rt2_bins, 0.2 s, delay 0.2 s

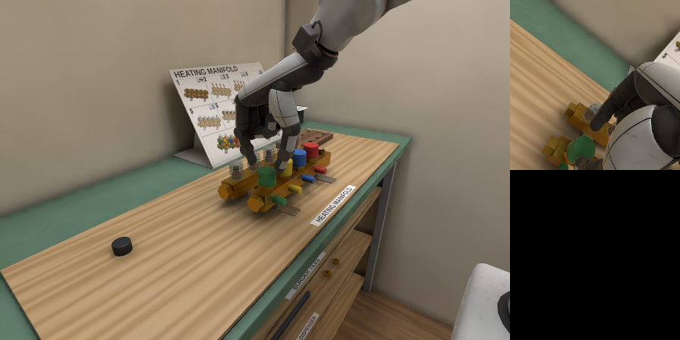R 531 129 127, 0 0 -100, 99 10 0, 25, tips 21 34 176, 21 98 178, 10 63 95, -14 58 85, -31 57 77. Base. Camera 209 499 321, 63 -66 -41, -73 -68 -2

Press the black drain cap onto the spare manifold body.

0 141 161 129 127 128 135 208 128 128 128 128 128 128 128 128 128 128 128 129 128 128 129 128 128 128
